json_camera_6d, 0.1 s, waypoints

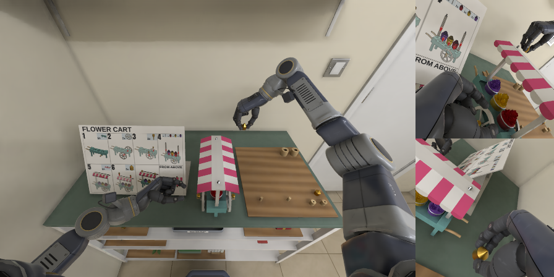R 150 -52 597, 0 74 67, -100 -2 3, 12, tips 15 32 125, 24 60 126, 6 58 125, -10 44 56, -22 42 51. L -89 179 486, 97 21 16, -2 66 -75, 14, tips 15 -26 124, 15 -68 126, 7 -44 74, -10 -40 66, -22 -40 59. Base. Head 0 41. Camera 605, 0 -75 -66
{"right": {"position": [0.150, -0.052, 0.597], "rotation": [-0.035, 0.667, -0.744, -0.999, -0.024, 0.026], "gripper": 0.012, "thumb": [0.015, 0.032, 0.125], "index": [0.024, 0.060, 0.126], "middle": [0.006, 0.058, 0.125], "ring": [-0.010, 0.044, 0.056], "little": [-0.022, 0.042, 0.051]}, "left": {"position": [-0.089, 0.179, 0.486], "rotation": [0.260, -0.722, -0.641, -0.019, 0.660, -0.751], "gripper": 0.014, "thumb": [0.015, -0.026, 0.124], "index": [0.015, -0.068, 0.126], "middle": [0.007, -0.044, 0.074], "ring": [-0.010, -0.040, 0.066], "little": [-0.022, -0.040, 0.059]}, "base": [0.000, 0.000, 0.000], "head": [0.000, 0.721]}

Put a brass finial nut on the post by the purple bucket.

{"right": {"position": [0.122, -0.051, 0.568], "rotation": [0.185, 0.651, -0.736, -0.983, 0.123, -0.139], "gripper": 0.000, "thumb": [0.016, 0.045, 0.121], "index": [0.022, 0.051, 0.123], "middle": [0.006, 0.054, 0.123], "ring": [-0.010, 0.044, 0.056], "little": [-0.021, 0.041, 0.052]}, "left": {"position": [-0.089, 0.178, 0.486], "rotation": [0.266, -0.722, -0.639, -0.017, 0.659, -0.752], "gripper": 0.015, "thumb": [0.015, -0.026, 0.124], "index": [0.015, -0.068, 0.126], "middle": [0.006, -0.044, 0.074], "ring": [-0.010, -0.041, 0.066], "little": [-0.022, -0.040, 0.059]}, "base": [0.000, 0.000, 0.001], "head": [0.003, 0.725]}
